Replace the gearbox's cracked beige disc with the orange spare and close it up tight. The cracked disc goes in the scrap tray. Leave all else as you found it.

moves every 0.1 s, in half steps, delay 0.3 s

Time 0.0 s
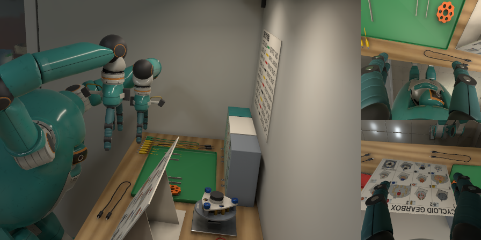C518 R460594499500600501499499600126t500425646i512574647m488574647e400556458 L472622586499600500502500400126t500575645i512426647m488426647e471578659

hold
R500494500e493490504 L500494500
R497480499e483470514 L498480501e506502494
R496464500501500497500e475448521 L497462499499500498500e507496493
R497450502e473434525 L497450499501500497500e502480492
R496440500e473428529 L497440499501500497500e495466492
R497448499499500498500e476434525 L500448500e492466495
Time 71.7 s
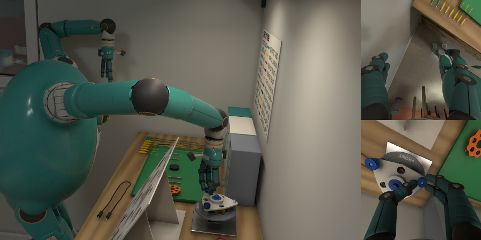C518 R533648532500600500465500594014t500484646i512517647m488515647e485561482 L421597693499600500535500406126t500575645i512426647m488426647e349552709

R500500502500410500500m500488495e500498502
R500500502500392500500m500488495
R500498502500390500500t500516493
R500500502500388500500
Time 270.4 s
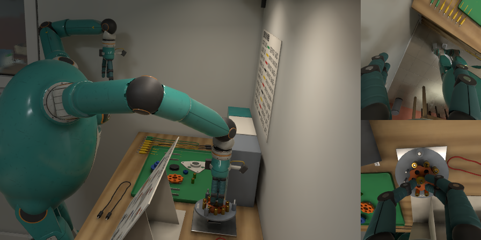C518 R538649519501600503490503401015t500483645i512516646m488516646e481558479 L422597693499600500534500406126t500575645i512426647m488426647e350551709

R481490564499540502500e517482527
R477496590499556504500
R475500609499566504500
R472506616497572505500
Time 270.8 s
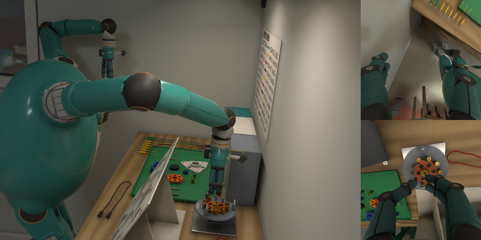C518 R536642525500600504477503403015t500483645i512516646m488516646e482555481 L422597693499600500534500406126t500575645i512426647m488426647e350551709

R473508618497574505500e544486582
R475514617497576505500e543486592
R477522617497576503500e538490598
R479528616497576503500e535500603
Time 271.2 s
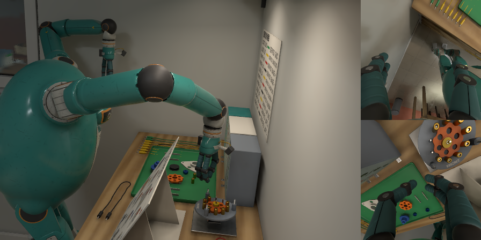C518 R530643549498600502433500426015t500483645i512516646m488516646e491552496 L422597693499600500534500406126t500575645i512426647m488426647e350551709

R480538604499572502500e528508600
R483552584499564502500
R492548560498552500500
R495546532499538502500
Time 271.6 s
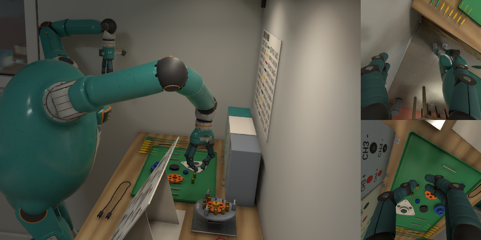C518 R525648574496600501404497473015t500483645i512516646m488516646e498552518 L422597693499600500534500406126t500575645i512426647m488426647e350551709

R499530513500522500500
hold
R500502500500502500500
hold
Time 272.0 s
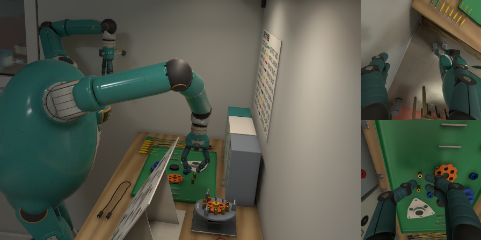C518 R523658585495600500400495508015t500483645i512516646m488516646e501556529 L422597693499600500534500406126t500575645i512426647m488426647e350550709

hold
hold
hold
hold
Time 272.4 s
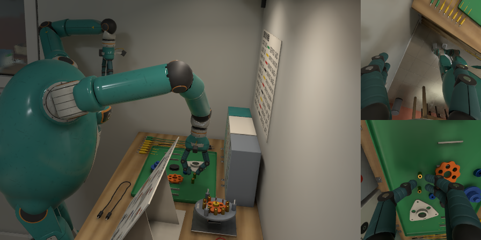C518 R523659585495600500401495510015t500483645i512516646m488516646e501556529 L422597693499600500534500406126t500575645i512426647m488426647e350550709

R502516500
R504530499
R502532500
R502522501
R500512500
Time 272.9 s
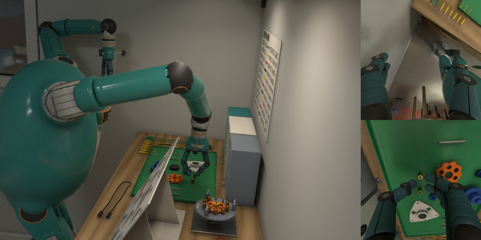C518 R523662585495600500401495510015t500483645i512516646m488516646e502559530 L422597693499600500534500406126t500575645i512426647m488426647e350550709

R500504500
hold
hold
Rt500505500i500496500m500495500
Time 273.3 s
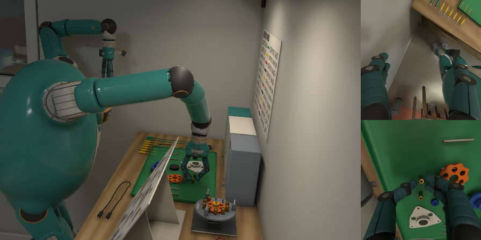C518 R523665585495600500401495510015t500483645i512516646m488516646e502561531 L422597693499600500534500406126t500575645i512426647m488426647e350550709

hold
Rt500505500i500496500m500495500
Rt500505500i500495500m500495500
Rt500505500i500495500m500495500
Rt500499500i500501500m500495500
Rt500501500i500498500m500497500
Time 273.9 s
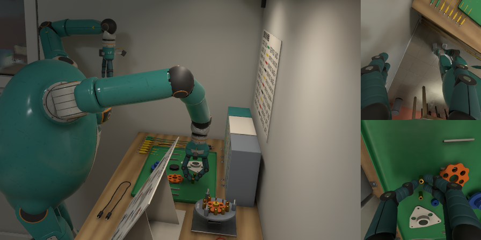C518 R523665585495600500401495510007t500488645i512513647m488511647e502561531 L422597693499600500534500406126t500575645i512426647m488426647e350550709

Rt500505498i500496498m500499499
Rt500509497i500493498m500497498
Ri500493497
R500486500i500492497
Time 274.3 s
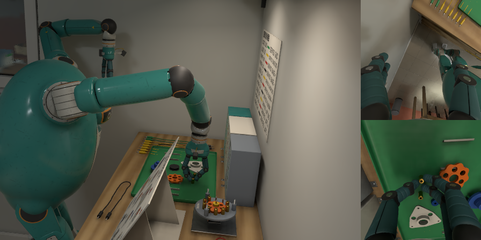C518 R523665585495600500401495510004t500488646i512512647m488506647e502561531 L422597693499600500534500406126t500575645i512426647m488426647e350550709

R498462499
R500434492500514500500t500505498i500491497
R501414479500538500500
R508408457500558502500
